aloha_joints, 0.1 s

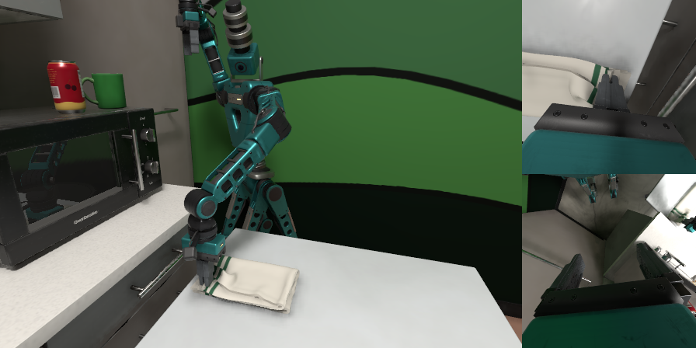R joints 161 1 -109 66 -19 107 -116, 281 34 1362, 0 0 -100, 0 100 0, 94. L joints 74 66 -111 54 -73 58 30, 423 582 776, 0 0 -100, 71 -70 0, 4. Torso joints 213. Camera 573 1191 1259, -43 -85 -31, -89 45 0
[1.297, 1.144, -1.943, 0.936, -1.268, 1.007, 0.517, 0.04, 2.812, 0.014, -1.907, 1.160, -0.330, 1.866, -2.024, 1.00, 0.213]

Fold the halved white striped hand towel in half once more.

[1.285, 1.140, -1.942, 0.935, -1.265, 0.996, 0.520, 0.26, 2.813, 0.015, -1.906, 1.162, -0.330, 1.865, -2.024, 1.00, 0.213]
